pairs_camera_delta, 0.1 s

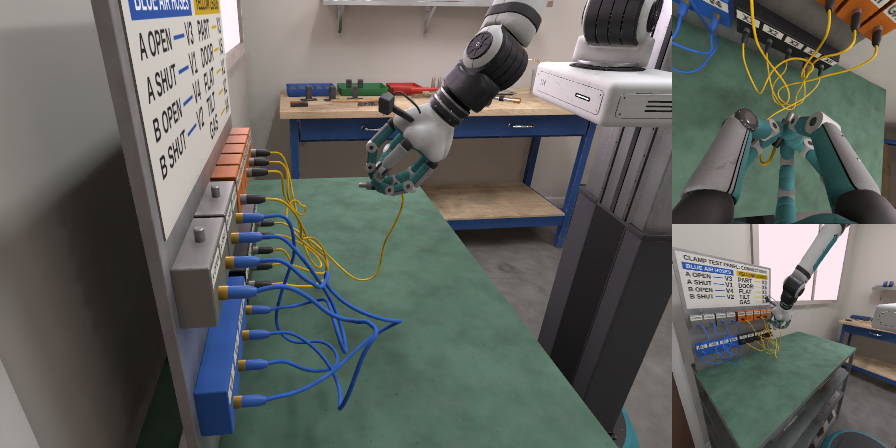R 72 -73 733, -61 64 47, 43 -23 87, 6, tips 0 -11 140, 7 -3 138, 5 7 139, -4 13 142, -11 -10 142. Base. Camera 520, 1 -90 -45

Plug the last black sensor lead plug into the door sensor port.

position x=-41 y=-4 z=-21 rotation rx=-0.5 ry=-9.6 rz=-4.9 grip=-6 thumb thumb_x=+0 thumb_y=+11 thumb_z=-8 index index_x=-16 index_y=+7 index_z=-13 middle middle_x=-11 middle_y=-16 middle_z=-15 ring ring_x=+11 ring_y=-23 ring_z=-19 little little_x=+22 little_y=+14 little_z=-18 | base forward=+0 left=+0 turn_left=+0.0
